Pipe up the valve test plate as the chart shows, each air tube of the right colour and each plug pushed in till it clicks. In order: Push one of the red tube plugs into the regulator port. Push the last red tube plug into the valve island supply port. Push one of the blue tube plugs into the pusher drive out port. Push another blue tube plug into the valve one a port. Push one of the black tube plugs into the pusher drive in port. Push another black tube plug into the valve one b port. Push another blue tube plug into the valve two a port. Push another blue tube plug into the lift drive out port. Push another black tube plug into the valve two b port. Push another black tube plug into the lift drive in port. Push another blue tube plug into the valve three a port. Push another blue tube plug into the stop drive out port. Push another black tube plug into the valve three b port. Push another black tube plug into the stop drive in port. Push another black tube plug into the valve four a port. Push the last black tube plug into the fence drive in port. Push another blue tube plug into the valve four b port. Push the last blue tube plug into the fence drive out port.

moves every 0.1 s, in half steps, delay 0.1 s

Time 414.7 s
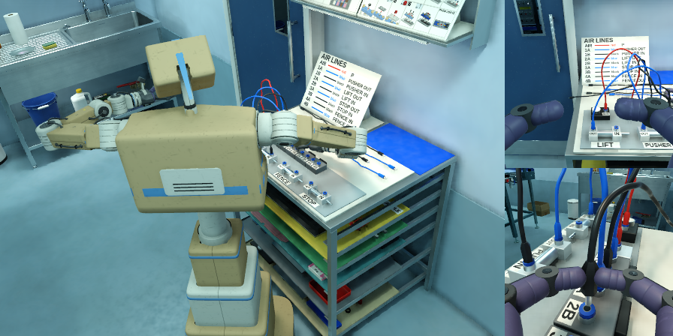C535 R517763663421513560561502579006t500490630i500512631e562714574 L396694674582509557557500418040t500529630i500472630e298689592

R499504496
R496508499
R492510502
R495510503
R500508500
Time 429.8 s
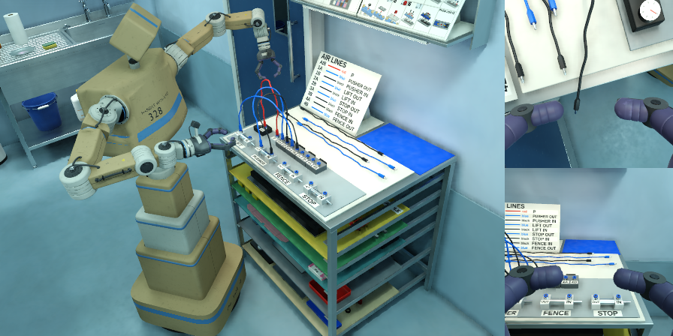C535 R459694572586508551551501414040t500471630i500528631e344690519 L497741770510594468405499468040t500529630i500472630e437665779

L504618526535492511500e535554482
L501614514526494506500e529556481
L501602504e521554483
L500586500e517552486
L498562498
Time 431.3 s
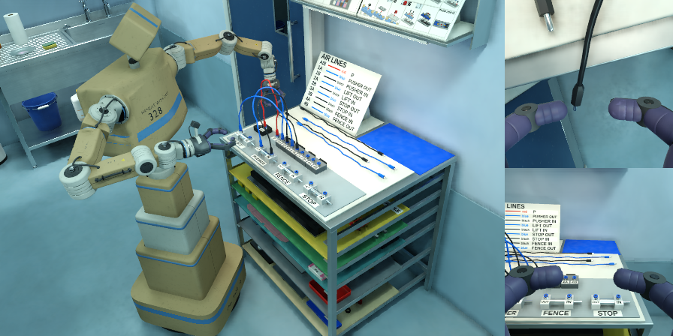C535 R459694572586508551551501414040t500471630i500528631e344690519 L499781777506598482406500467031t500523630i500476630e447685772

L508518506480512492500t500499500i500504500
L507520505480512492500t500499500
L505530503488508494500t500501500
L500538502t500498499i500506498
L498534500500500498500t500500499i500502499
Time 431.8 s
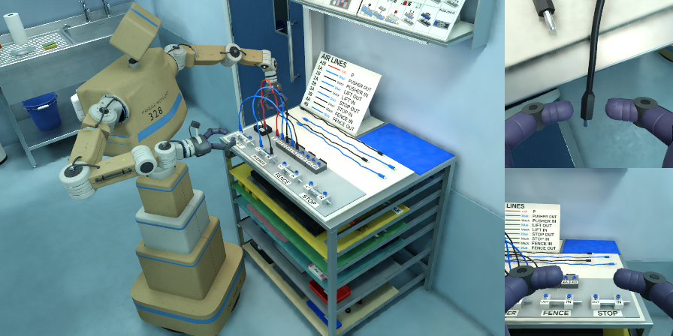C535 R459694572586508551551501414040t500471630i500528631e344690519 L501788778508594467403500476025t500522630i500480630e450698764

L498522498t500496498i500506497
L497510497t500499501i500498502
L498504498i500497502
hold
L498498498
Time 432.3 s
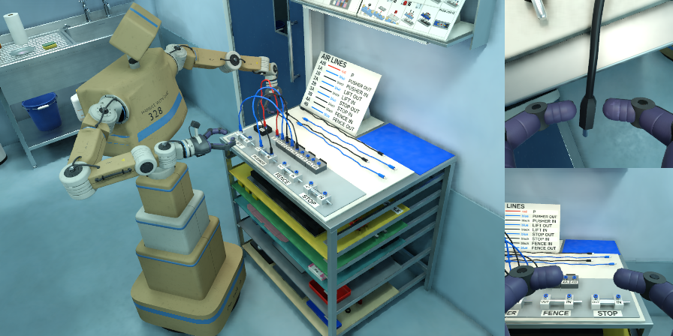C535 R459694572586508551551501414040t500471630i500528631e344690519 L501794777509594467403500476021t500520630i500482630e449706761

hold
Lt500495500i500505500
hold
Lt500495500i500505500
Lt500497500i500505500
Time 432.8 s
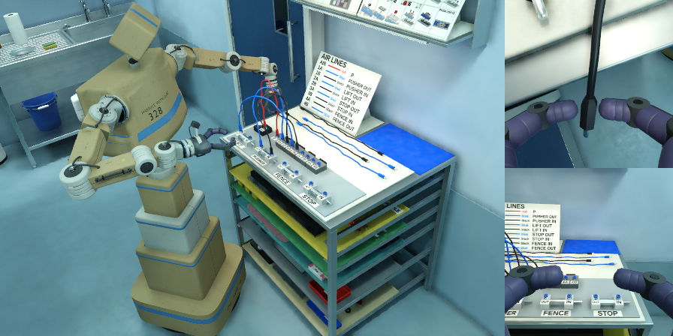C535 R459694572586508551551501414040t500471630i500528631e344690519 L501794777509594467403501476016t500516630i500483631e449706761

Lt500497500i500505500
Lt500497500i500505500
Lt500500498i500503498
Lt500496496i500508495
Lt500493494i500513491
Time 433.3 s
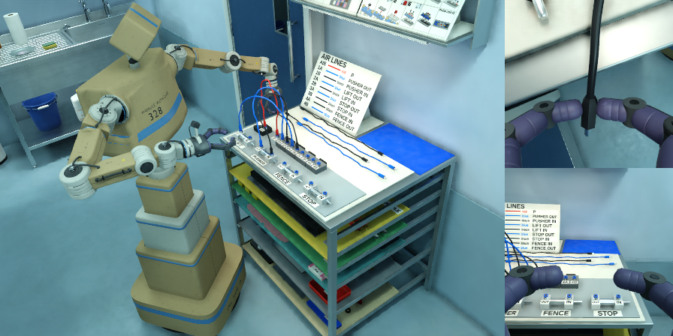C535 R459694572586508551551501414040t500471630i500528631e344690519 L501794777509594467403501476009t500514630i500488631e449706761

Lt500492495i500513492
Lt500491495i500513493
Lt500491496
hold
hold
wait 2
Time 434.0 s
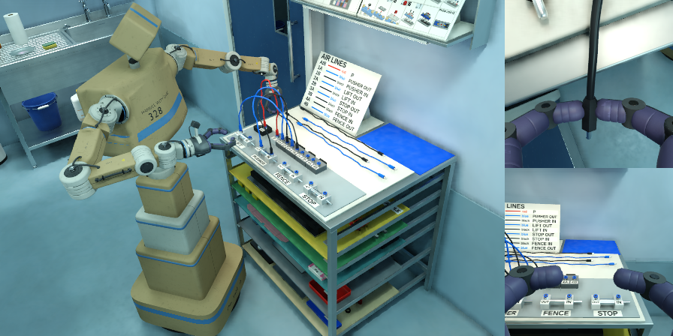C535 R459694572586508551551501414040t500471630i500528631e344690519 L501794777509594467403501476007t500513629i500489629e449706761

hold
hold
L495496497
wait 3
L498484498t500489493i500516490
L498470498i500517490
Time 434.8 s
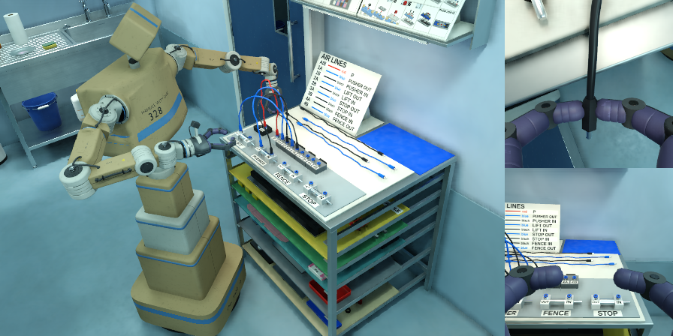C535 R459694572586508551551501414040t500471630i500528631e344690519 L501794777509594467403501476007t500513629i500489629e449706761

L497450497t500488493i500518490
L496430491
L498406480496498501500
L499388469492498500500e495416532
L499378461485496497500
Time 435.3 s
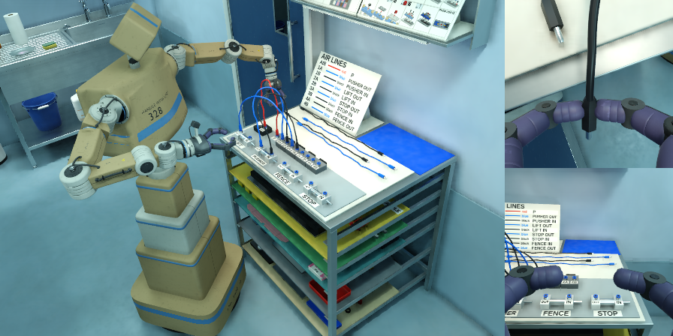C535 R459694572586508551551501414040t500471630i500528631e344690519 L502779776510593466403501475006t500512629i500490630e451692765

L500378455479494497500
L501380442474496495500
L503388432472500494500e481456523
L506392427470506494500e488454509
L508394426470510494500e501454494
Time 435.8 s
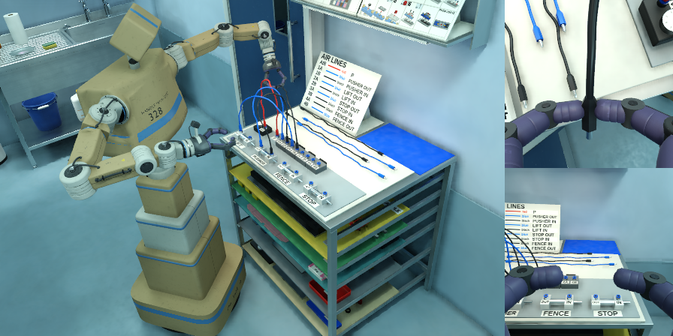C535 R459694572586508551551501414040t500471630i500528631e344690519 L504748762516585450404501472006t500512629i500489630e444675775

L510398424472512494500
L508398418470514494500e512464481
L505406413470512494500
L502412407470510494500
L503422405470506494500
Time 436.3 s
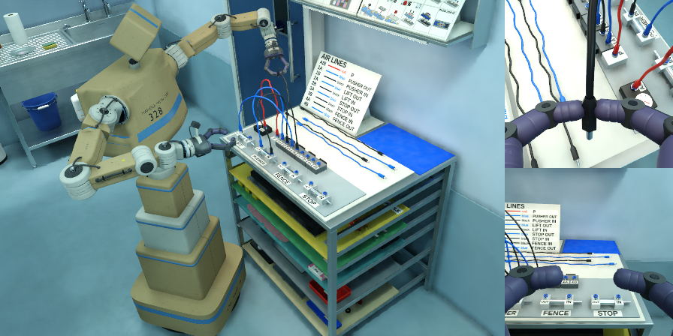C535 R459694572586508551551501414040t500471630i500528631e344690519 L507721741514568428402501482006t500512629i500489630e444665773

L505426396470502494500
L506438388470498496500
L505448386470494494500
L505458378468488493500
L504468380467482491500
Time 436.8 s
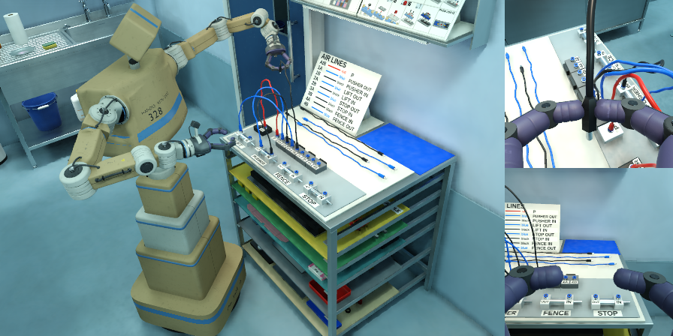C535 R459694572586508551551501414040t500471630i500528631e344690519 L509703711515548413401500483006t500512629i500489630e441672778

L501478403472480492500i500519488e481530517
L501486430476478493500
L499492441476476493500
Re504502501 L500498447478476493500e498540500
L501508457479476490500e498546498
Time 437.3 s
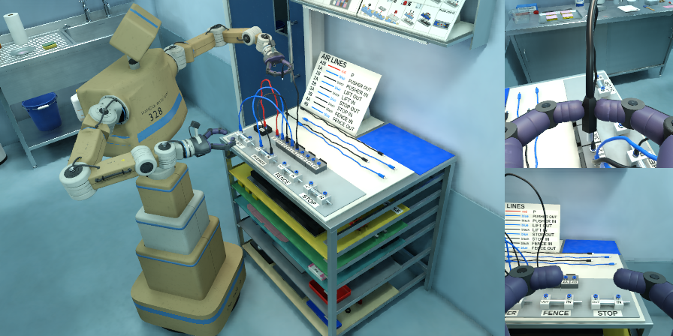C535 R459694572586508551551501414040t500471630i500528631e344690519 L511698687533526409406500466006t500512629i500490630e437680781

L502518471484478491500e498536498
L499510488489486496500e500520498
L497502497
hold
L498498500500500498500
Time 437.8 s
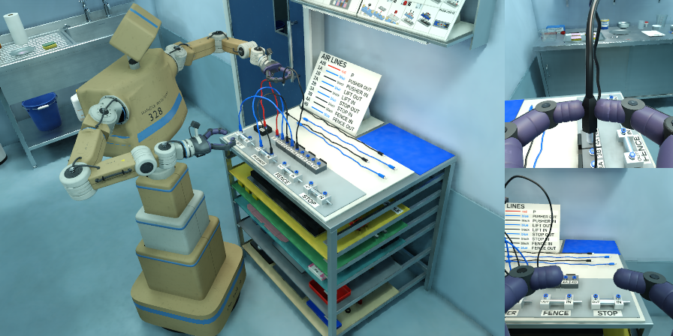C535 R459694571586508551551501414040t500471630i500528631e344690519 L512700680546514413412500453006t500512629i500490630e437687781

hold
hold
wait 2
L498498502
hold
hold
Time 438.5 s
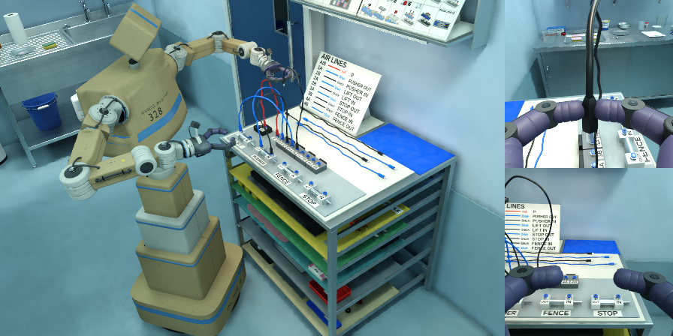C535 R459694571586508551551501414040t500471630i500528631e344690519 L512700680546514412412500453006t500512629i500490630e437687781

hold
B500498503
B501493509
B503487518
B505480527
L497496497 B506474536
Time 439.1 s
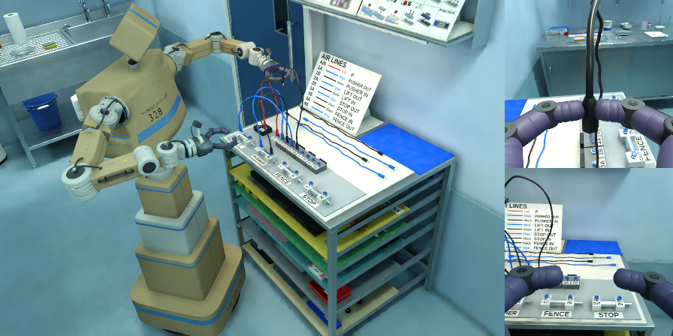C535 R461693572584508553553500415040t500471630i500528631e348690516 L511700682549514414413500451006t500512629i500490630e433687780

B507468544
B509463551
B511457558
B512453564
B514449571
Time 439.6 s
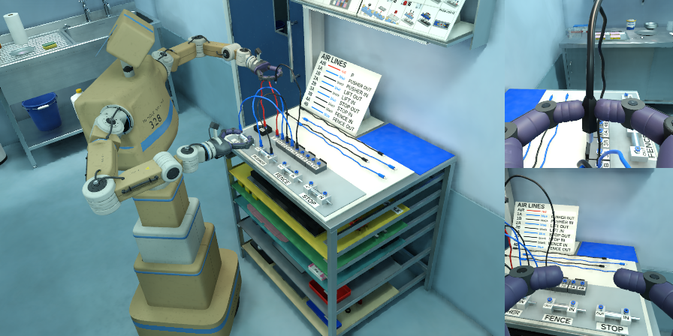C535 R474694571574508567567500426040t500471630i500528631e371690497 L504700688563514423423500437006t500512629i500490630e410687772

B515447574
B515443578
B515442580
B517440583
B517439584
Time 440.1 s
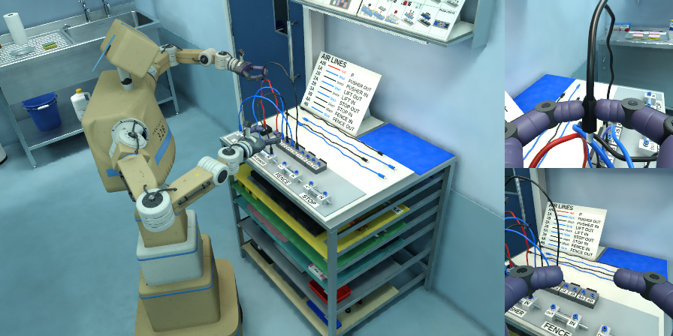C535 R494694575553508585585501447040t500471630i500528631e416690475 L490700696582514444443500418006t500512629i500490630e376687750

B516440583
B516441582
B516444578
B515445576
B514449570
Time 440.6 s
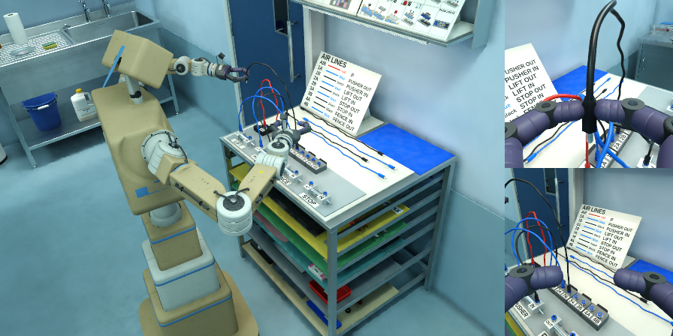C535 R513694585524508597597501476040t500471630i500528631e470691467 L473700699595514472471500404006t500512629i500490630e348687717

B513452566
B511456561
L498498498 B509462553
B508466546
B507471538
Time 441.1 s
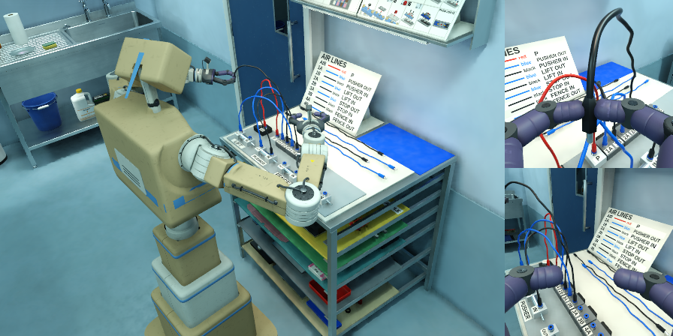C535 R526694597501508600600501499040t500471630i500528631e511690472 L460700698599514495495500400006t500512629i500490630e334687686

B505479529
B503485521
B502491512
hold
hold
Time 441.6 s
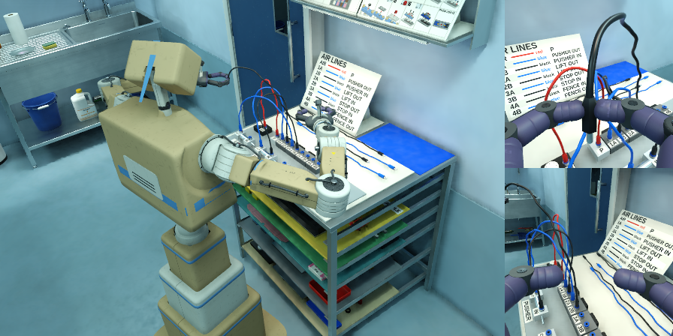C535 R531694603491508599600501509040t500471630i500528631e528690477 L455700697599514505505500400006t500512629i500490630e331687672

hold
hold
hold
L515490486501490494500
L527488475501480487500
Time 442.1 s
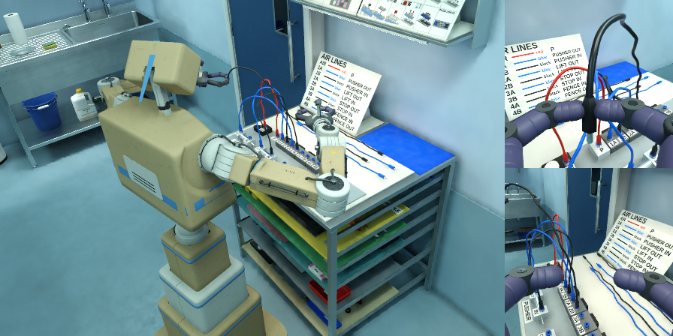C535 R530694603491508599600501509040t500471630i500528631e528690477 L454700697599514505505500400006t500512629i500490630e331687672

L525520476501480487500
L517560484502482489500
L506594490501488494500
L498612492
L499622494
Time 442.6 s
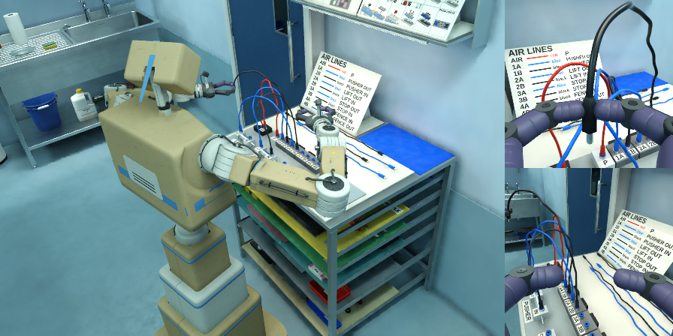C535 R530694603491508599600501509040t500471630i500528631e528690477 L460710694598505520520500402006t500512629i500490630e334696672

L499620496e531560491
L500616498502498500500e532558489
L500614498e535562484
L499614496500498500500e538564479
L503608495
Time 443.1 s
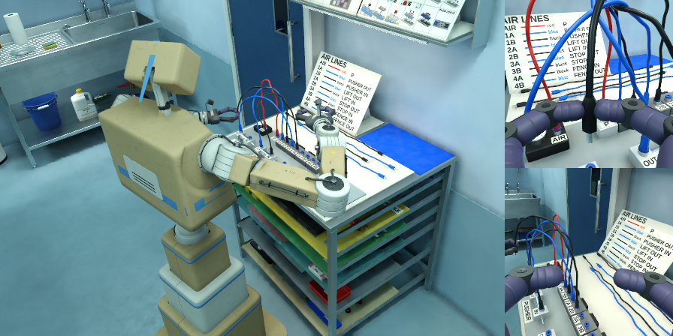C535 R530694603491508599600501509040t500471630i500528631e528690477 L460743693598505520520501402006t500512629i500490630e342712669

L525580501
L547554508t500489494i500519487
L550524511
L541508509
L522498505
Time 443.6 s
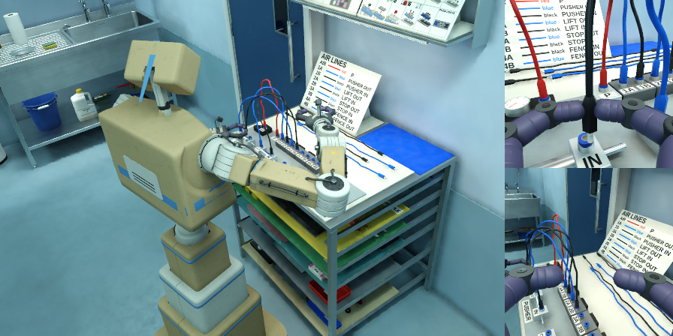C535 R530694603491508599600501509040t500471630i500528631e528690477 L468762695598504521521500402006t500512629i500490630e355725664

hold
hold
hold
hold
hold
hold
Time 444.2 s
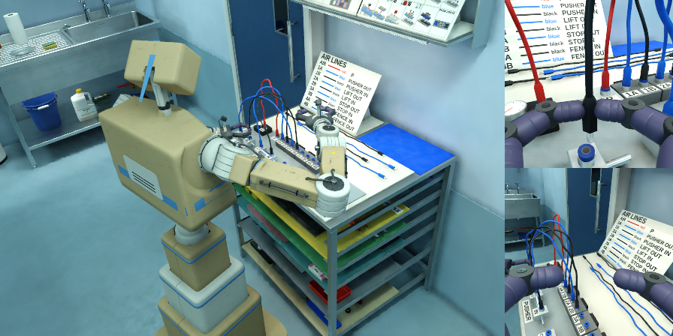C535 R530694603491508599600501509040t500471630i500528631e528690477 L471763695598505521521500402006t500512629i500490630e358726664

L494498501
L491498504
L490498502
L492498500
hold
hold
